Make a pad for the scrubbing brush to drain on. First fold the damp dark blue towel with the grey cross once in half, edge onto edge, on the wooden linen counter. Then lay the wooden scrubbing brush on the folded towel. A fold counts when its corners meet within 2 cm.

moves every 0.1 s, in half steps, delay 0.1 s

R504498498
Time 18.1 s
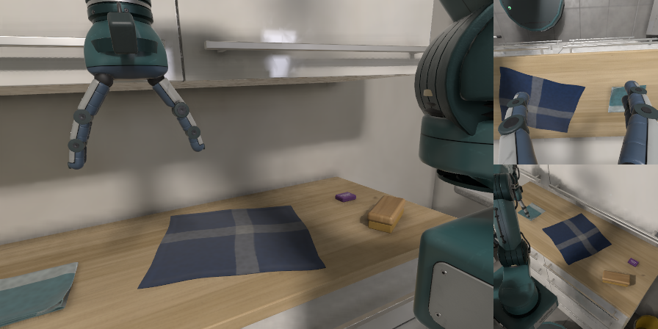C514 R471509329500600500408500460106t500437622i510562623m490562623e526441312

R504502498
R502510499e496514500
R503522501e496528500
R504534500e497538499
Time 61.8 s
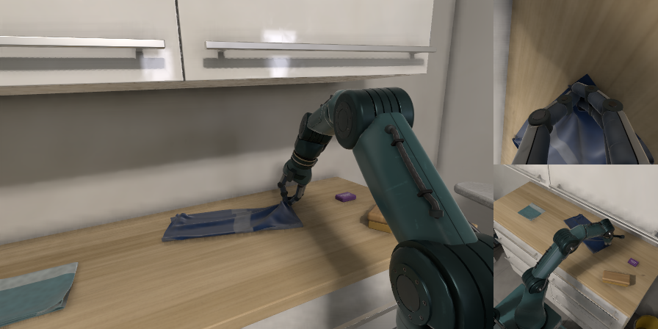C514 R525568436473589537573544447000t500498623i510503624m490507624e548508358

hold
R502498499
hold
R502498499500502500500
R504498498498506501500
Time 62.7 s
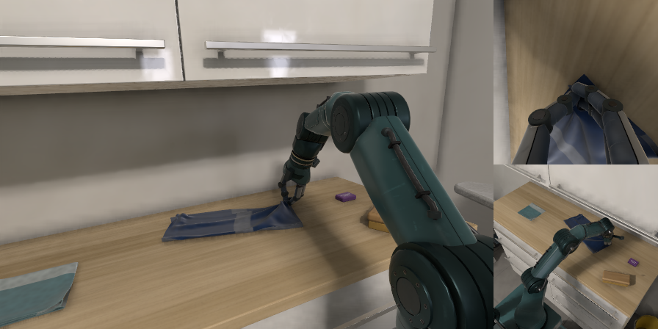C514 R526569436478591535561541432000t500498623i510503624m490507624e547509359

R504504500487542504500
R504502500490532503500
R504502500494520501500
R502500499496508502500
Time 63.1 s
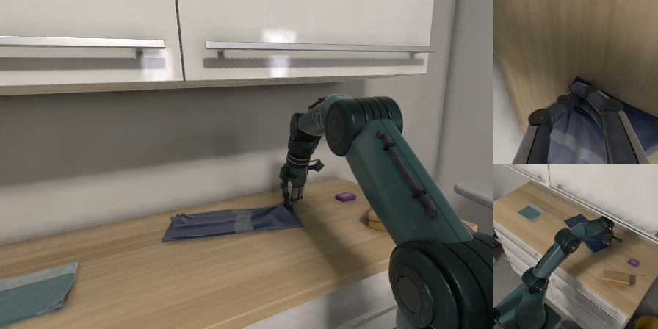C514 R526570436485593533542536417000t500498623i510503624m490507624e545511361

R502500499498502501500
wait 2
R504498498i500488494
Rt500507495i500495497m500492496
Rt500493499i500508499m500504498
R502498499t500483499i500516499m500512498
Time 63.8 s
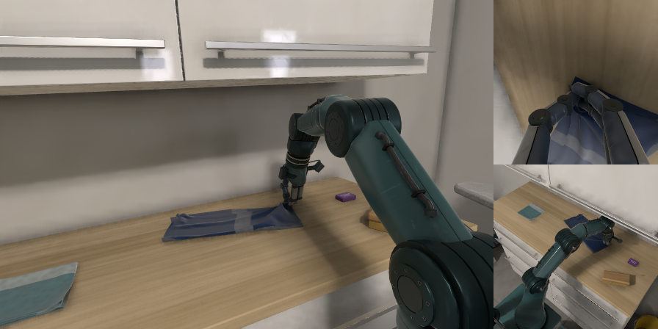C514 R526570436485593532541536416000t500498623i510503624m490507624e545511361

Rt500481500i500518500m500513499
Rt500484500i500514500
Rt500493500i500507500
Rt500498500i500502500m500502500
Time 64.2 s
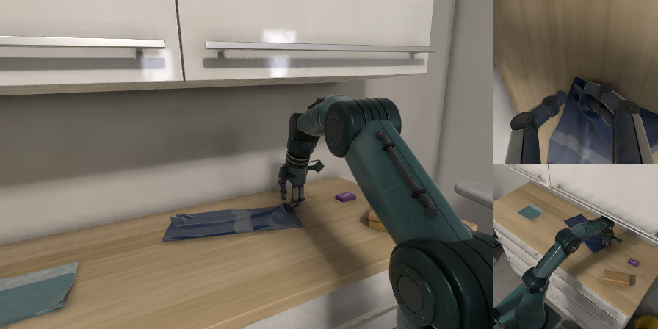C514 R526570436485593532541535416026t500479622i510519623m490519623e545511361

Rt500501500
hold
R504496498
hold
R504496500
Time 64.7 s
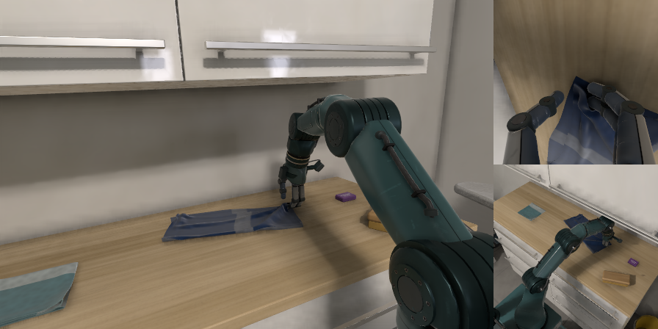C514 R526569436485593532541536416027t500479622i510520623m490520623e545511361

R507494501
R510492502
R514484502
R516478501
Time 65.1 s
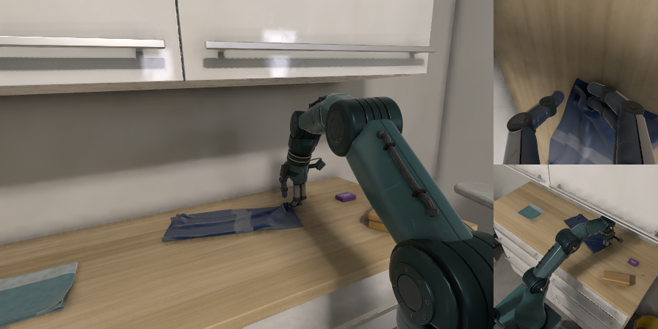C514 R528568437485593532541535416027t500479622i510520623m490520623e546510362

R513478498
R508484498
R506490499
hold
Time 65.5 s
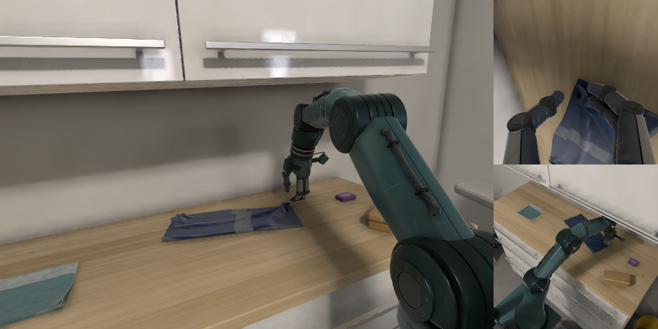C514 R529564437485593532541536416027t500479622i510520623m490520623e547509362

hold
hold
R495494498503494501500t500505500i500496500m500496500
R485490496506486499500
R470488493511474495500i500496500m500496500
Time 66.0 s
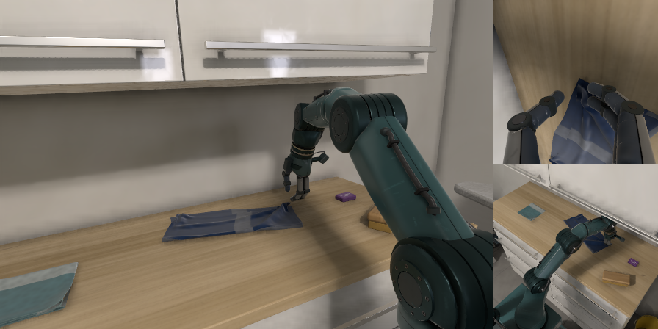C514 R528563437484593533543537418023t500481622i510519623m490519623e547509361

R455490491516462492500t500505500i500496500m500496500
R437494489524448490500i500496500m500496500
R422498487530436489500t500504500i500496500m500496500
R411500486534426488500t500504500i500496500m500496500
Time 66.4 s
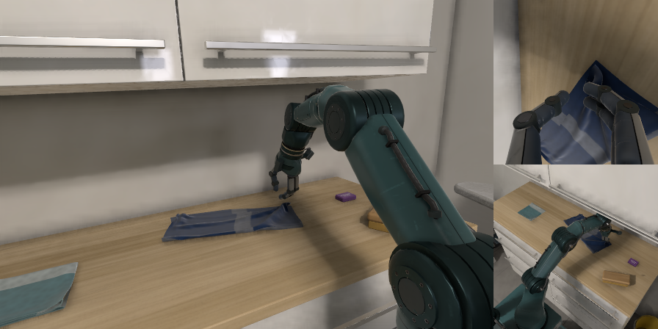C514 R517562435478589540569543442013t500487622i510514623m490514623e542507356

R408502485535422485500t500504500i500496500m500496500
R405506485537424484500t500504500i500496500m500496500
R402506486539428483500t500505500i500495500m500496500e462518487
R399508485542432481500t500505500i500495500m500496500
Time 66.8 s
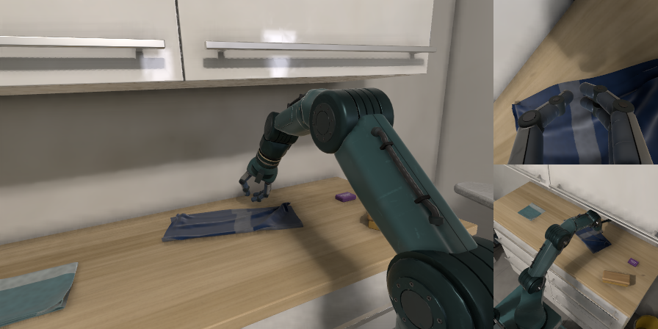C514 R495563432463581545591541500005t500491622i510510623m490510623e535509352

R396510485543436479500t500505500i500495500m500496500
R399510485545440478500t500503500i500495500m500495500
R405510485544444480500t500501500i500499500m500499500
R422506487537452484500t500504498i500497499m500497499
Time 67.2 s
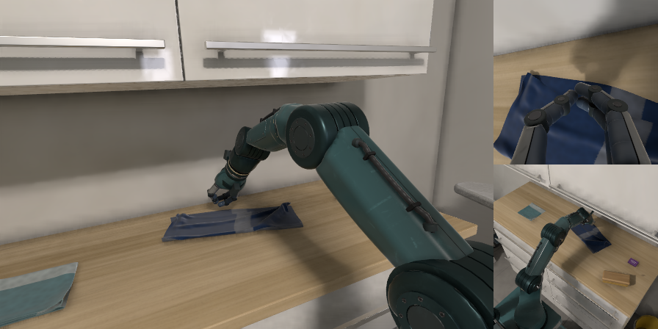C514 R473565429453572550583518552000t500496622i510505623m490505623e526513351

R442504491528462488500t500509496i500493497m500494497
R461506497519476493500t500513493i500490495m500490495
R472510498510490497500t500510495i500492496m500493497
R477516498t500502499i500498499m500499499
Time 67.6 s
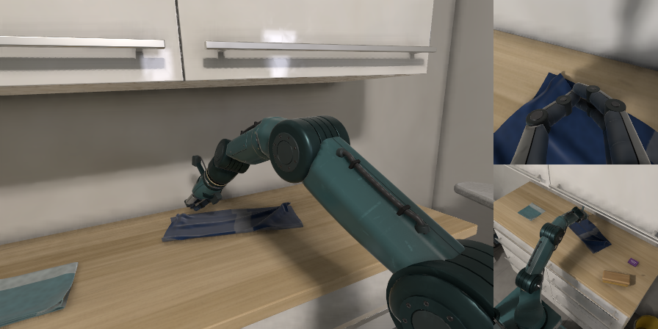C514 R460567428446567551569500572000t500499621i510503622m490503622e522517352

R480518501t500501500i500499500m500499500
R483512502500500500500t500501500m500499500
R486502503
R483498502t500504498i500496498m500497499
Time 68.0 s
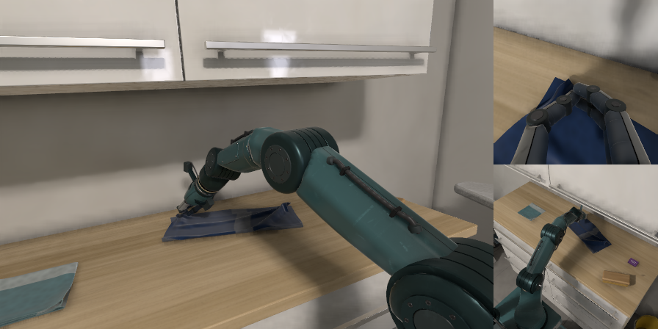C514 R455570428446567551569500573000t500498622i510504623m490505623e519521353

R479498502t500509495i500492496m500493497
R478498500t500512493i500490495m500490495
R479498497
R479496495
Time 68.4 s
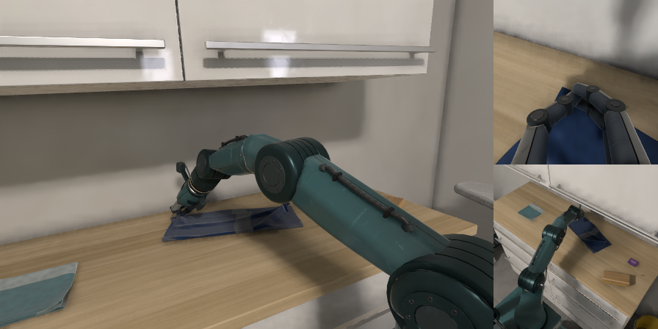C514 R450570428446567551569500573000t500500621i510503622m490503622e517526355

R481498494
R480498492
R482494491
R488480488
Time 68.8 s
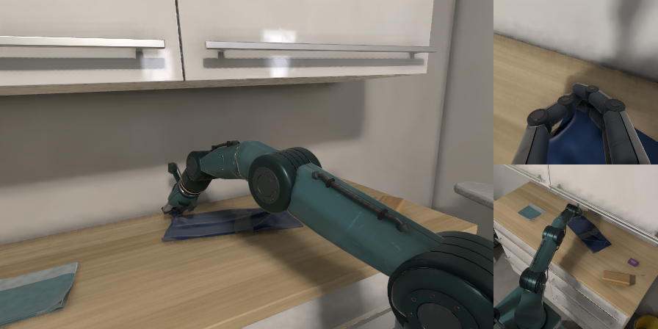C514 R445570427446567551569500573000t500500620i510503622m490503622e514530355

R493468486
R497466486
R501472488
R504484494
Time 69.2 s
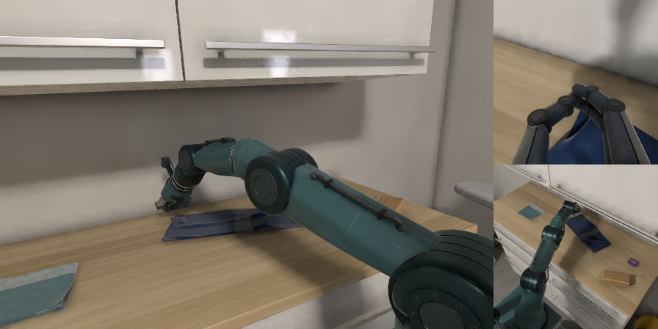C514 R443564425446567551569500573000t500500620i510503622m490503622e514528354

Rt500504498i500496498m500497499
Rt500499500i500499500m500500501
Ri500499500
R505498497i500499500
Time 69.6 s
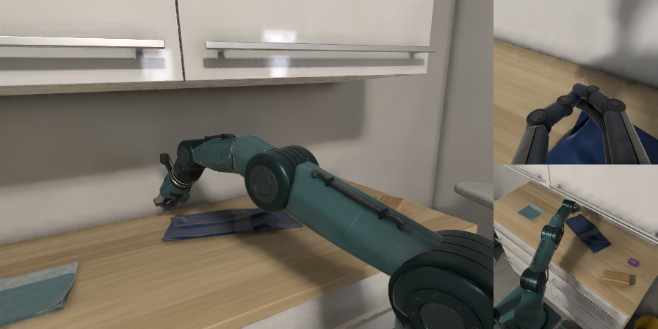C514 R443563425446567551569500573000t500498621i510503623m490504623e514527354

R510500502m500499499
R517506507
R528514515
R531516518
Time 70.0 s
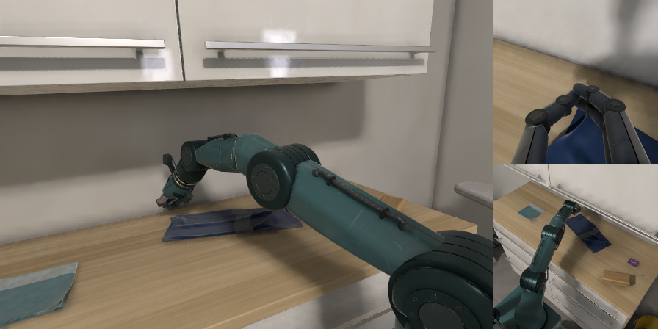C514 R446565427446567551569500573000t500498621i510503623m490504623e515526355

R525518514
R518518509
R510518502
R504514498
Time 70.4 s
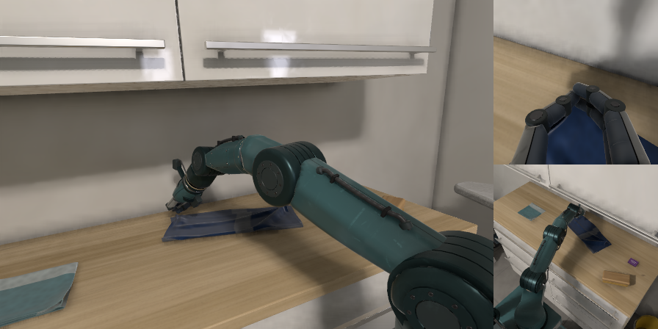C514 R449569429446567551569500573000t500498621i510503623m490504623e517526356

R500508496
R499502494
R497500490t500506497i500495498m500496498
R496498491t500511494i500491495m500492496
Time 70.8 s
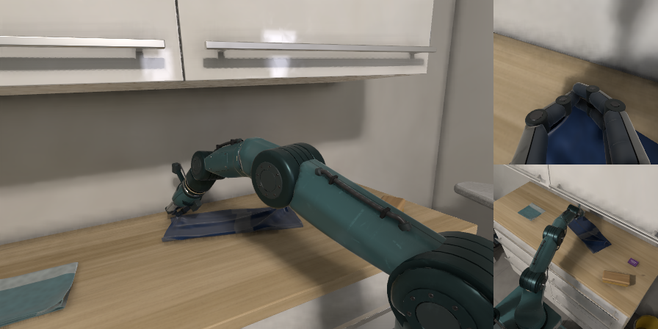C514 R448571428446567551569500573000t500498621i510503623m490504622e516527355

R496498491t500512494i500491495m500491496
R498498492
R499498494i500492496
Rt500509495
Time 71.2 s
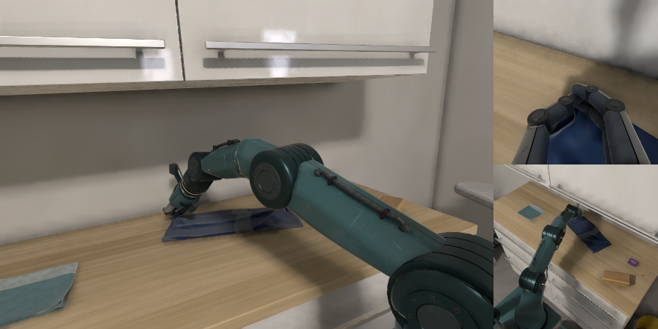C514 R447571427446567551569500573000t500501620i510502622m490503622e516527354

hold
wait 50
R504490498
R504480496
R504468489
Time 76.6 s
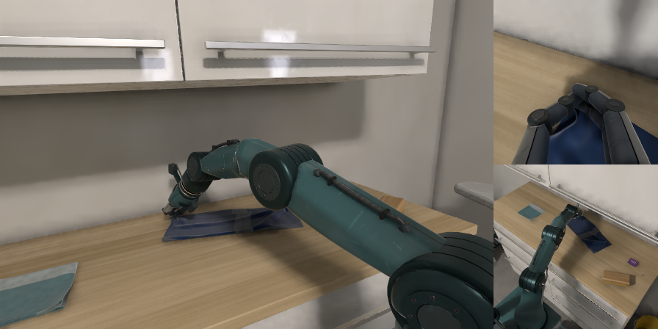C514 R447570427446567551569500573000t500501620i510502622m490503622e516526354

R500462482
R500466482
R502476486
R503488492t500508495
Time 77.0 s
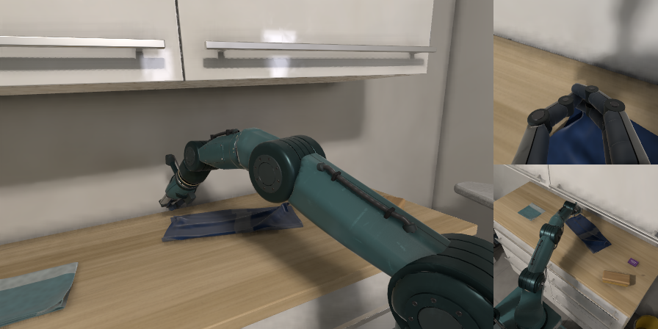C514 R447563424446567551569500573000t500501620i510502622m490503622e516522351

Rt500503499i500497499m500497499
Rt500498500i500501500m500501500
hold
hold
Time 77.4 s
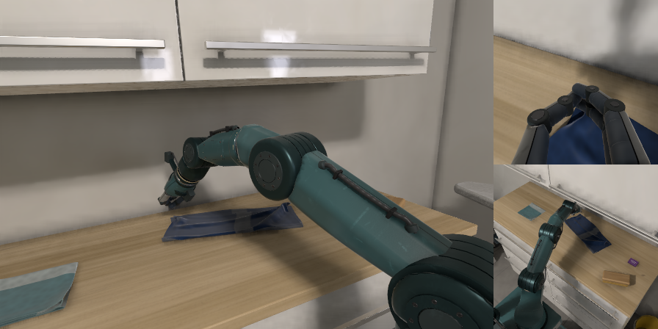C514 R446562423446567551569500573000t500499621i510503623m490504623e516522351

R513498498497500499500i500499500
R523500497496502497500
R544502498496506496500e509486491
R562506498492510493500
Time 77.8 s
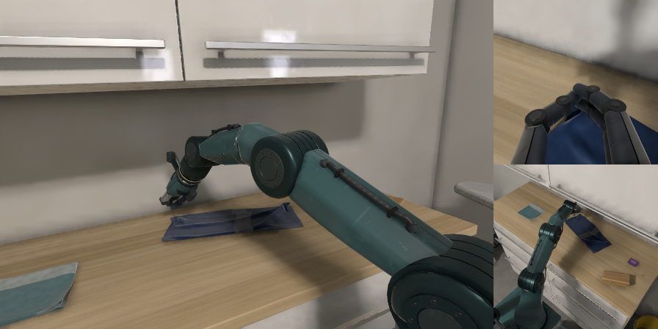C514 R449563423448569550570500572000t500498620i510504623m490504622e517519350

R580508498489512492500
R588508501488514490500
R587508499488514488500
R580508498488512488500
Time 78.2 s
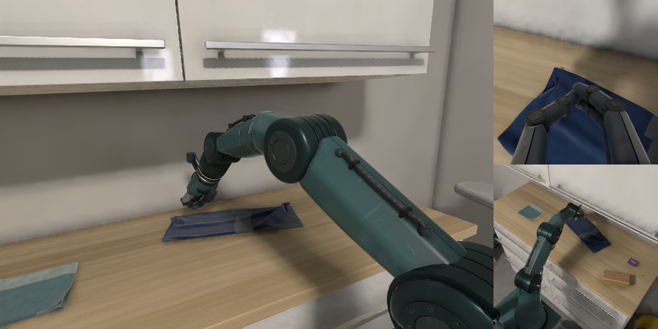C514 R466565424457576549576501565000t500498620i510503623m490504622e524513348

R564508499491510491500
R547510501495508494500m500499500
R532514502496504497500
R524518504
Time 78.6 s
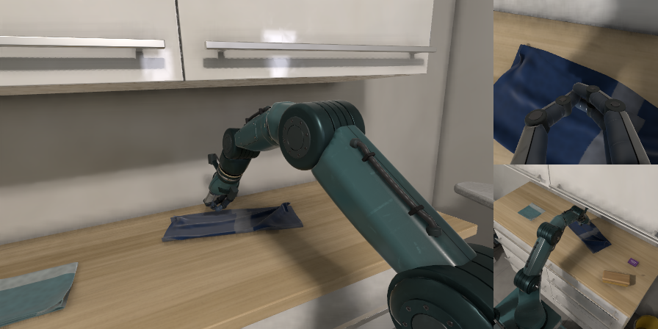C514 R478567424464580548580500560000t500498620i510503623m490504622e527510348

R518516505
R513514503
R508508507
R504502512
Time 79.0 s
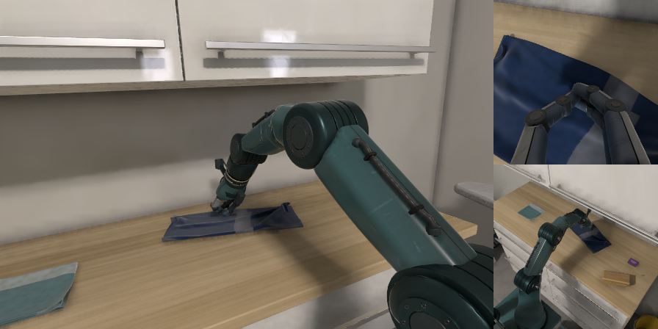C514 R481571425465581547580500560000t500498620i510503623m490504623e528511349

R500498513t500503499i500498499m500498499
R500498513t500508496i500494497m500494497
R501498515t500511494i500491495m500492496
R501498515m500492496
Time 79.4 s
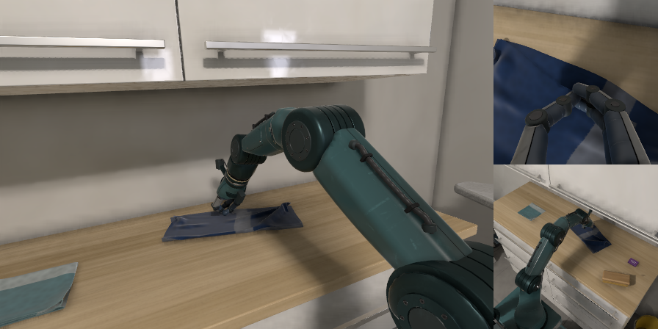C514 R481571428465581547580500560000t500500620i510503622m490503622e528513352

R501498515500500500500t500510495i500491496
R501498515
R500498513
R501498511
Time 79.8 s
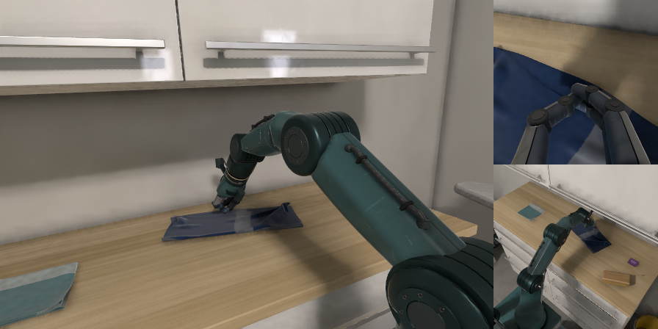C514 R480571432465581547580500560000t500501620i510502622m490503622e528516355

R501498506
hold
Rt500508495
Rt500502499i500497499m500497499
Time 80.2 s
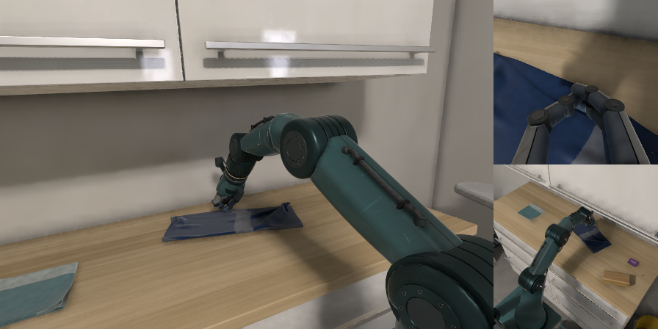C514 R480571433465581547580500560000t500501620i510502622m490503622e528516356

R504496498t500498500i500501500m500501500
R510488497t500487504i500511503m500511503
R516476496502498499500t500466505i500528504m500529504
R524460495t500455503i500540502m500542502
R533450490501496497500m500533500
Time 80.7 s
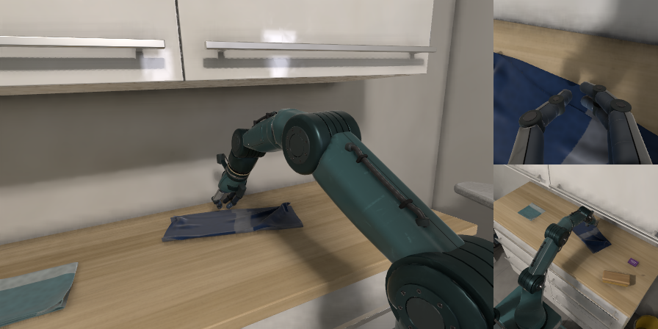C514 R483566433465581547580499561038t500473626i510524627m490526626e529513355

R544454489500490496500t500477497i500525497m500523497
R555466489502482495500t500489497
R577482484504468489500t500495498i500507498
R597492479503456483500e548472489
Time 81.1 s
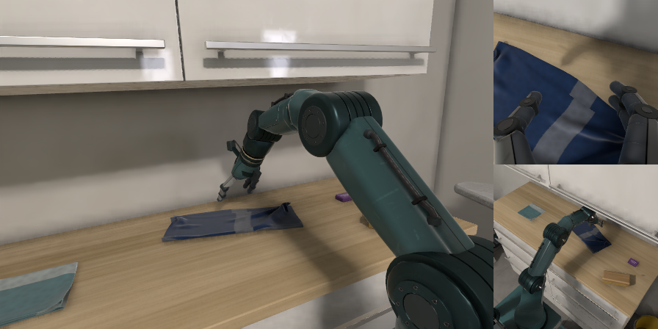C514 R494559430463582544570494571083t500451622i510548624m490548624e537506352

R611496476504448480500i500501499e552476492
R616496473504446480500e555478497
R618498473504444480500
R619500474504444480500
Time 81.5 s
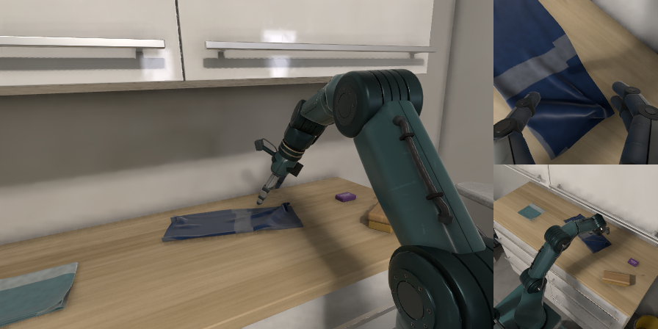C514 R518559425460586532536483592084t500450622i510548623m490549624e549501350

R621498473503446479500
R621498473503446479500
R616498473503442479500
R613498475501442479500
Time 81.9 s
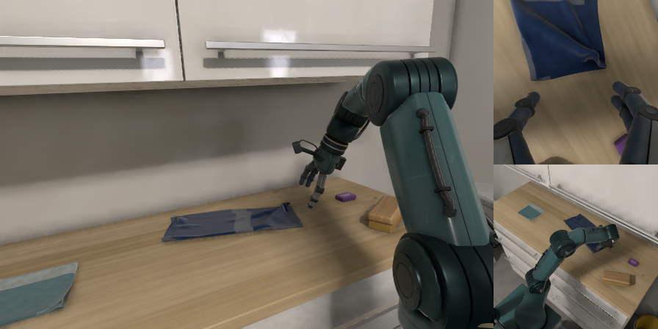C514 R544558419463591519494477597084t500450622i510549623m490549624e559498352

R607498478494450487500
R604498480485458496500
R604498480478458500500
R602496481476456501500
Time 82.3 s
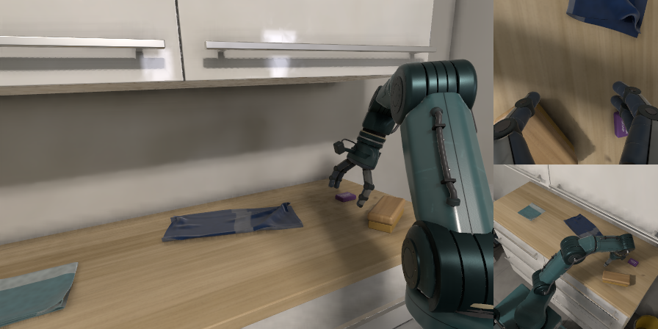C514 R566558415465593498460487591084t500450622i510549623m490549624e572501360

R593496481478460500500
R581496482481464498500
R558498487487474500500
R536498491491484500500
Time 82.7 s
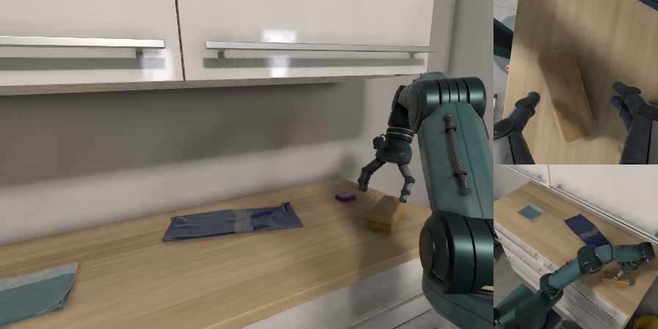C514 R583557411468592476437498578084t500450622i510549623m490549624e583506370

R517500494496492500500
hold
hold
R499498498
hold
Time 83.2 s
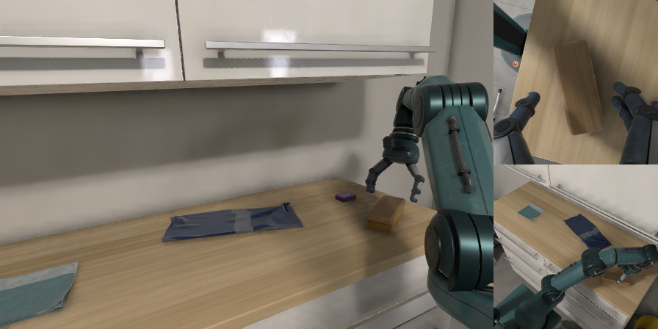C514 R585557411469591473435500576084t500450622i510549623m490549624e585507371

hold
R499500498
R497500499
hold
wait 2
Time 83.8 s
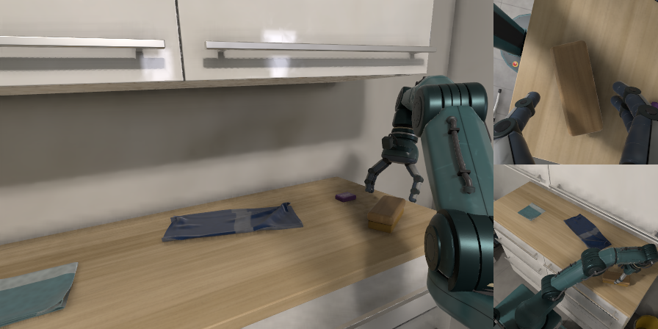C514 R585557411469591473435500576084t500450622i510549623m490549624e585507371

R501508497
R498518496
R496530497
R497536495e489512501
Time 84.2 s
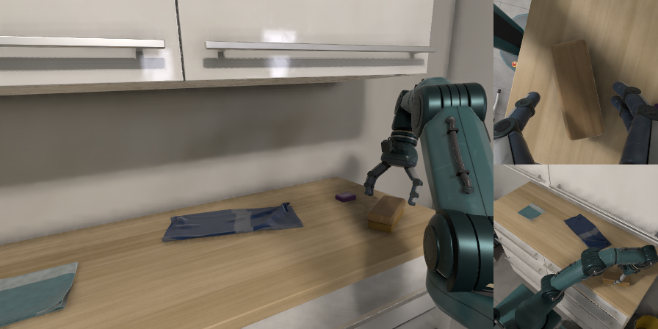C514 R584561411469591473435500576084t500450622i510549623m490549624e584508371

R497532495e491510500
R498522496
R501510497
hold
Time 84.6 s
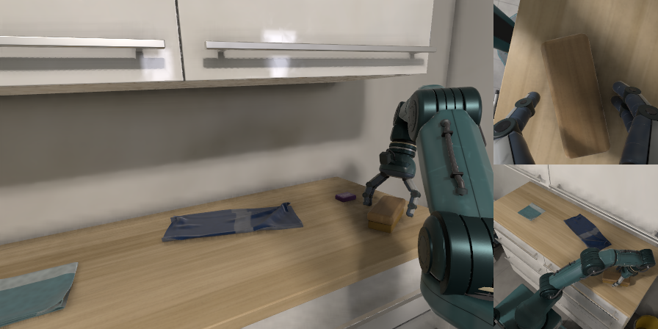C514 R584566410469591473435500576084t500450622i510549623m490549624e583509371

hold
Rt500505500i500496500m500497500
Rt500506500i500495500m500496500
Ri500495500
R501500497i500495500m500496500
Ri500495500m500496500
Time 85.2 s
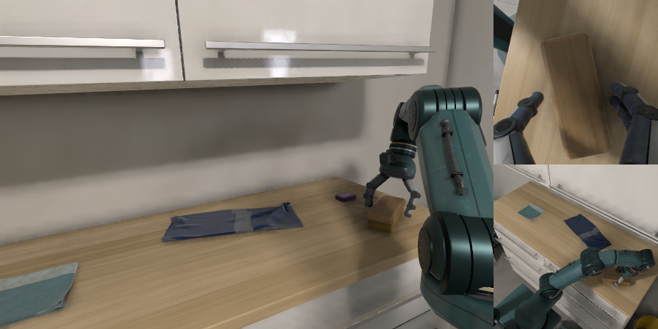C514 R584566410469591473435500576075t500456622i510544623m490545623e583509371

Rt500501500i500495500m500496500
Rt500502500i500495500m500496500
Rt500503500i500495500m500496500
Rt500504500i500495500m500496500
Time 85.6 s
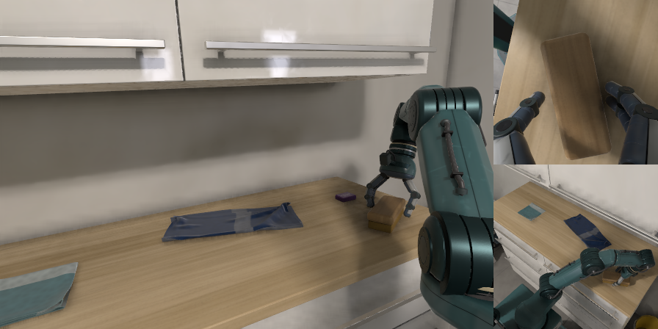C514 R584567410469591473435500576069t500457622i510539623m490541623e583509371

Rt500504500i500495500m500496500
Ri500495500m500495500
Rt500503500i500495500m500495500
Rt500503500i500495500m500495500
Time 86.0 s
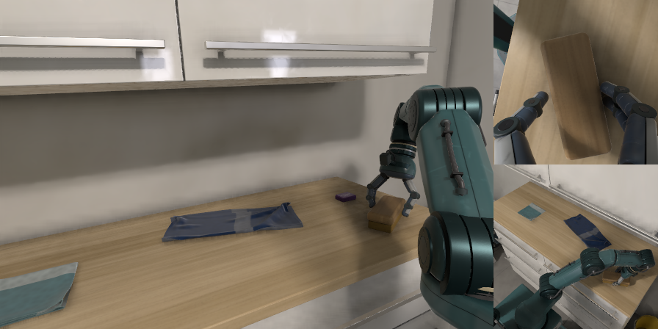C514 R584567410469591473435500576060t500461622i510533623m490536623e583509371

Rt500503500i500495500m500495500
Rt500505500i500495500m500495500
Rt500504500i500498500m500498500
Rt500512499i500492499m500492499
Rt500520496i500486497m500486497
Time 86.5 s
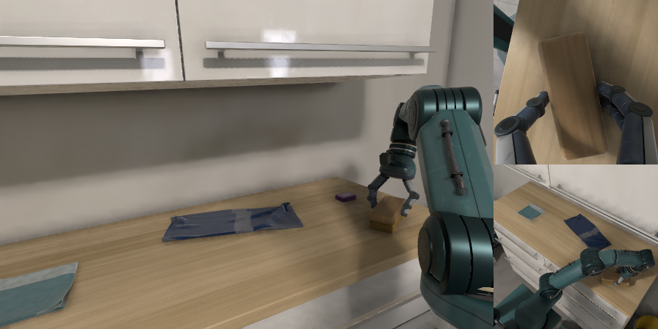C514 R584567410469591473435500576053t500464622i510530623m490533624e583509371

Rt500522496i500484497m500483497
Rt500523495i500482496m500482496
hold
Ri500482496
hold
R499496498
R495488498
